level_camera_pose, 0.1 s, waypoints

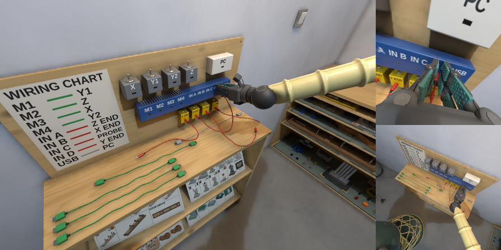R 159 381 723, -52 28 81, 84 0 54, 11. Camera 1387, 0 64 77, 100 -1 0
R540595431448528581584500554011

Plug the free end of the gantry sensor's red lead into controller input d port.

R540595430447529580584500555030
